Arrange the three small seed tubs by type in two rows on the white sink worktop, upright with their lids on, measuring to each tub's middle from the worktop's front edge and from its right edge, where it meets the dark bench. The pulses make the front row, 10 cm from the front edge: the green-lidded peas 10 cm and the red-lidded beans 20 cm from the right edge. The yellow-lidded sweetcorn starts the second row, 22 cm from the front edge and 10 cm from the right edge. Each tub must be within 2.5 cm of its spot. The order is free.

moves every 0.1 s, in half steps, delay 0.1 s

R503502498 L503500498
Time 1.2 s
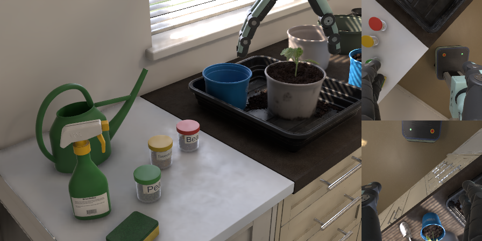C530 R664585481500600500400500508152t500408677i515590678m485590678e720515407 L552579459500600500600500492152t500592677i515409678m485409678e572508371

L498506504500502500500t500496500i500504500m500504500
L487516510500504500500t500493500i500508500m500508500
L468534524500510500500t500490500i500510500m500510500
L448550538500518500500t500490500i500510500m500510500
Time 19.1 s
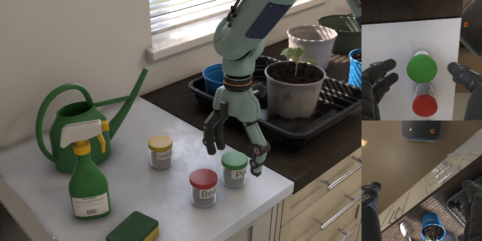C530 R664585481500600500400500508152t500408677i515590678m485590678e720515407 L527640457500600501565501424100t500562677i515440678m485440678e560517391

L427460534
L412482541
L406498542
L406502542
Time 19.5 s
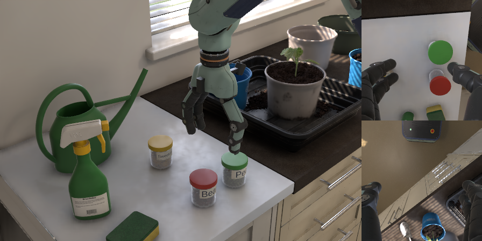C530 R664585481500600500400500508152t500408677i515590678m485590678e720515407 L511633465501600500565500424100t500562677i515440678m485440678e554522398

L411502542
L414504540
L426508532
L443510525
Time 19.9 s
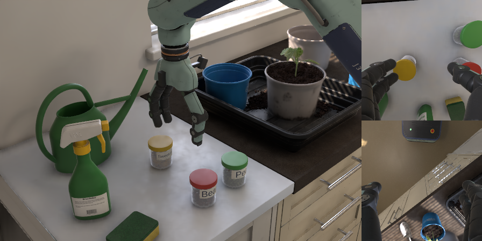C530 R664585481500600500400500508152t500408677i515590678m485590678e720515407 L492633474501600500565499424100t500562677i515440678m485440678e546533409

L464512517
L483512510
L495510503
hold
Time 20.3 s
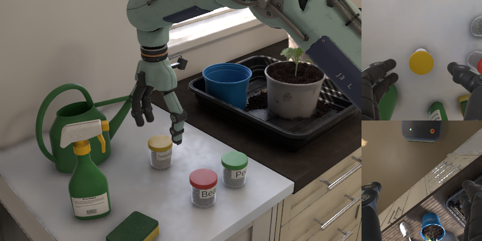C530 R664585481500600500400500508152t500408677i515590678m485590678e720515407 L484635477501600500565500424100t500562677i515440678m485440678e544538412

hold
hold
L503514498t500495500i500502500m500502500
L504530500t500492500i500505500m500505500
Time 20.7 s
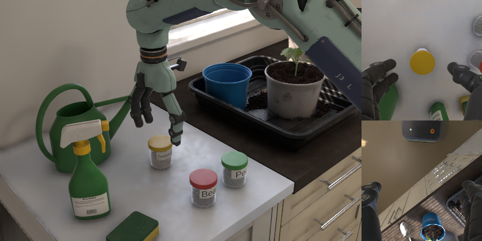C530 R664585481500600500400500508152t500408677i515590678m485590678e720515407 L484637477500600501565500424099t500561677i515440678m485440678e543538412

L505548497t500489500i500509500m500509500
L503556498t500491500i500511500m500511500
L503556498t500494500i500511500m500511500
L504548500t500494500i500511500m500511500
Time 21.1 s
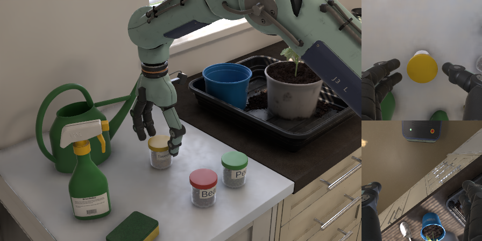C530 R664585481500600500400500508152t500408677i515590678m485590678e720515407 L484648477500600500565500424076t500550677i515452678m485451678e541542414

L504534500t500492500i500511500m500511500
L503522498t500490500i500512500m500512500e475536508
L503512498t500489500i500512500m500512500e477532504
Lt500489500i500506500m500506500
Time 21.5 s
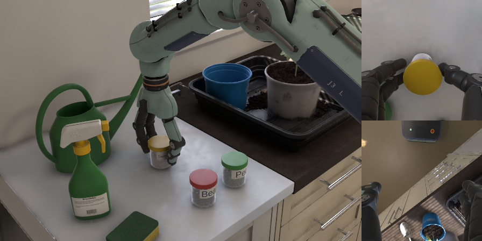C530 R664585481500600500400500508152t500408677i515590678m485590678e720515407 L484653477500600500565500424052t500540677i515465679m485465679e539544415

Lt500495500i500505500m500505500
Lt500498499i500504499m500503499
Lt500492498i500509498m500509498
Lt500486496i500513496m500512496
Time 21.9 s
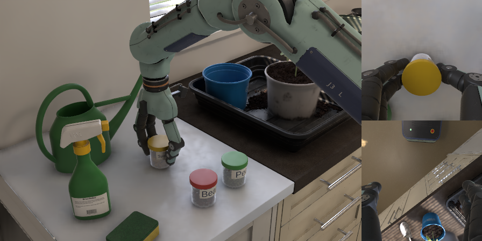C530 R664585481500600500400500508152t500408677i515590678m485590678e720515407 L484653477500600501565500424046t500537677i515468678m485468678e540544415

Lt500484496m500512497
L503492498t500483496i500513497m500512497
L503482498
L512464500500496500500
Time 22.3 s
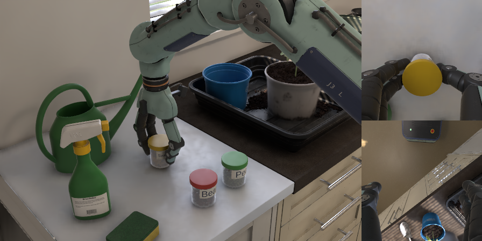C530 R664585481500600500400500508152t500408677i515590678m485590678e720515407 L484652477500600501565500424045t500536677i515469678m485469678e540543414

L524446502500488500500
L544444504500480500500
L563460504498472501500
L574482507498468501500
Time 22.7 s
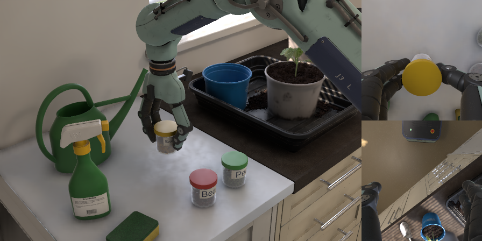C530 R664585481500600500400500508152t500408677i515590678m485590678e720515407 L492642478500600501575500434044t500536677i515469678m485469678e546536412

L577498508500464500500
L571512506499468498500
L559526505499476498500
L539532503500486500500
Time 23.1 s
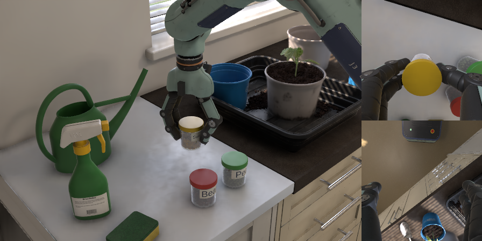C530 R664585481500600500400500508152t500408677i515590678m485590678e720515407 L506644480500600500588500452044t500536677i515469678m485469678e551531412

L522528501500494500500
L509518499500498500500
hold
hold
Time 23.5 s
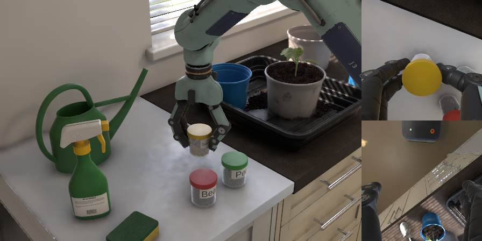C530 R664585481500600500400500508152t500408677i515590678m485590678e720515407 L508648480500600500589500455044t500536677i515469678m485469678e551532413

hold
L502514499
L502528499
L503530498
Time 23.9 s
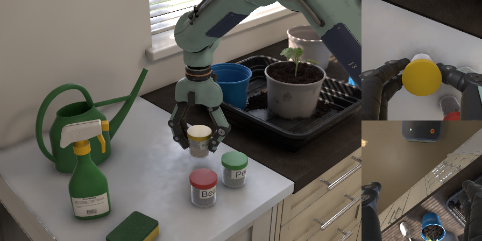C530 R664585481500600500400500508152t500408677i515590678m485590678e720515407 L508651480500600500589500455044t500536677i515469678m485469678e551533414

L503520498
L503510498
hold
hold
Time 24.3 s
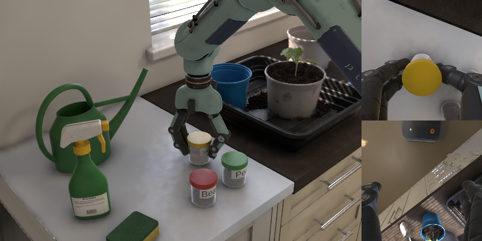C530 R664585481500600500400500508152t500408677i515590678m485590678e720515407 L508653480500600500589500455044t500536677i515469678m485469678e550534415

hold
hold
hold
L504502500t500488497i500510498m500509498
L504506500t500496499i500503499m500503499
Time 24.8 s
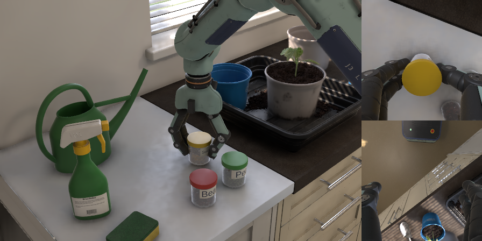C530 R664585481500600500400500508152t500408677i515590678m485590678e720515407 L508654480500600500589500455045t500536677i515469678m485469678e550534415

Lt500501500i500499500m500499500
hold
Lt500501500i500499500
L502504499t500501500m500499500
Lt500503500i500497500m500497500
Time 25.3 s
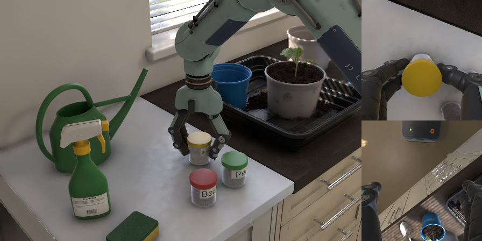C530 R664585481500600500400500508152t500408677i515590678m485590678e720515407 L508654480500600500589500455048t500538677i515467678m485467678e550534415

Lt500507500i500492500m500491500
Lt500510500i500489500m500489500
L503500498t500510500i500488500m500488500
Lt500510500i500488500m500489500
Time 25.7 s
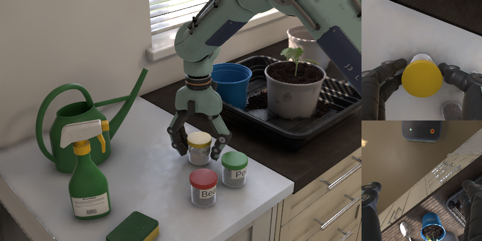C530 R664585481500600500400500508152t500408677i515590678m485590678e720515407 L508654480500600500589500455065t500546677i515458678m485458678e550534415

L503494498t500510500i500488500m500489500
L503486498t500511500i500489500m500488500
L502474499t500510500i500490500m500489500
L504464500t500506500m500493500
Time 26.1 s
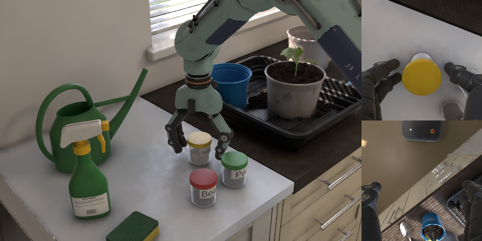C530 R664585481500600500400500508152t500408677i515590678m485590678e720515407 L508652480500600500589500455092t500559677i515445678m485444678e551533414

L504450500t500502500
L504436500
L503420498
L506410494
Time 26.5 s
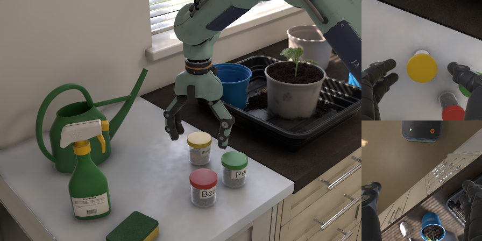C530 R664585481500600500400500508152t500408677i515590678m485590678e720515407 L508643480500600501589500455100t500562677i515440678m485440678e553530411

L514408485
L525412476
L532426464
L537444461
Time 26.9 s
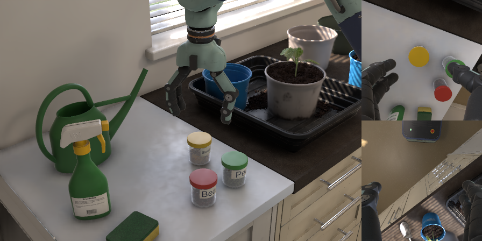C530 R664585481500600500400500508152t500408677i515590678m485590678e720515407 L511621476500600501589501455100t500562677i515440678m485440678e559521400

L530464468
L520480479
L512494488
hold
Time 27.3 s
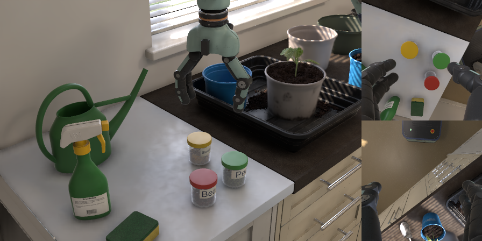C530 R664585481500600500400500508152t500408677i515590678m485590678e720515407 L516614470500600501589501455100t500562677i515440678m485440678e561517394

hold
hold
hold
hold
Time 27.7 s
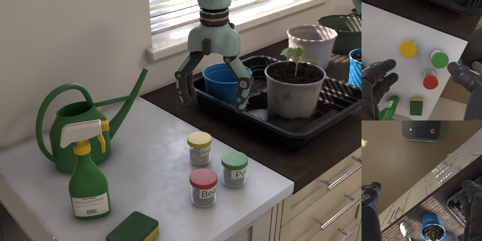C530 R664585481500600500400500508152t500408677i515590678m485590678e720515407 L516614470500600500589500455100t500562677i515440678m485440678e561517395

hold
hold
hold
L504500500
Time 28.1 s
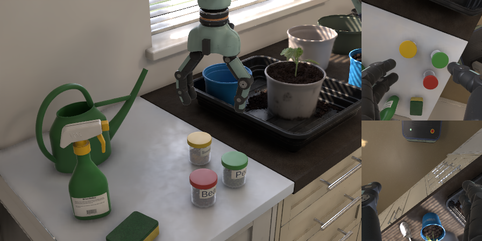C530 R664585481500600500400500508152t500408677i515590678m485590678e720515407 L516614470500600500589500455100t500562677i515440678m485440678e561517395

done
